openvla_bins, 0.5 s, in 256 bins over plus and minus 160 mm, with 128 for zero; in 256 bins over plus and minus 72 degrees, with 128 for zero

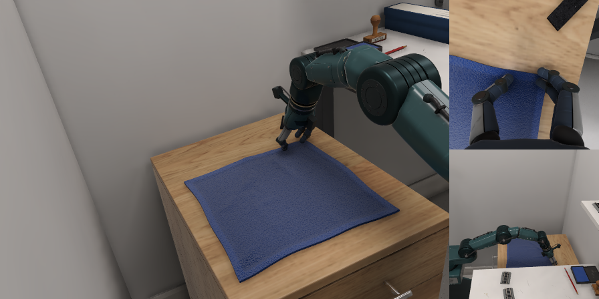R 163 -20 989, -3 60 80, 79 -47 38, 35, tips 0 -24 122, 10 26 123, -10 25 123. Camera 524, -15 -85 -50

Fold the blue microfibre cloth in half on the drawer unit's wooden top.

128 129 128 127 129 129 0 128 143 122 128 128 128 128 115 121
